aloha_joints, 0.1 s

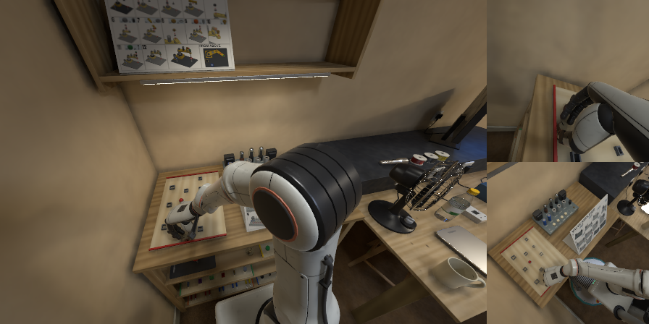R joints -23 7 133 63 29 -106, 452 284 859, -2 5 -100, 50 86 3, 22, tips 22 41 177, 34 85 178, 9 83 178, -14 57 89, -30 57 80. Torso joints 464. Base. Camera 24 134 1545, 77 -21 -61, -27 -96 0
[-0.396, 0.115, 2.319, 1.107, 0.510, -1.850, 0.16, 0.022, 0.041, 0.177, 0.034, 0.085, 0.178, 0.009, 0.083, 0.178, -0.014, 0.057, 0.089, -0.030, 0.057, 0.080, 0.464, 0.000, 0.000, 0.000]

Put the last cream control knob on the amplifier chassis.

[-0.384, 0.122, 2.310, 1.095, 0.546, -1.889, 0.24, 0.022, 0.037, 0.177, 0.034, 0.091, 0.178, 0.009, 0.091, 0.178, -0.014, 0.057, 0.092, -0.030, 0.056, 0.081, 0.464, 0.000, 0.000, 0.000]
